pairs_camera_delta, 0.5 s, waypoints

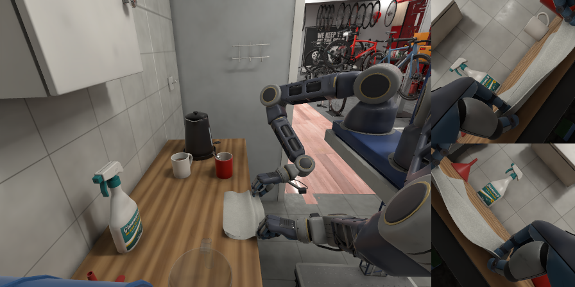R 154 200 808, -52 81 26, -83 -42 -36, 0, tips 13 32 104, 14 46 104, 5 37 59, -8 34 52. L 140 278 641, -50 69 53, 80 60 -3, 0, tips 13 -32 103, 14 -45 105, 5 -38 53, -8 -36 48. Camera 531, -5 -91 -42

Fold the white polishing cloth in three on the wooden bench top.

R: position x=+4 y=-16 z=-10 rotation rx=-0.5 ry=+1.4 rz=-2.9 thumb thumb_x=+0 thumb_y=+3 thumb_z=-1 index index_x=+0 index_y=-2 index_z=-1 middle middle_x=+0 middle_y=+0 middle_z=-2 ring ring_x=+0 ring_y=+1 ring_z=-2 | L: position x=+7 y=-17 z=-6 rotation rx=-0.1 ry=+1.2 rz=-2.7 thumb thumb_x=+0 thumb_y=-3 thumb_z=-1 index index_x=+0 index_y=+3 index_z=-1 middle middle_x=+0 middle_y=+1 middle_z=+2 ring ring_x=+0 ring_y=+0 ring_z=+2
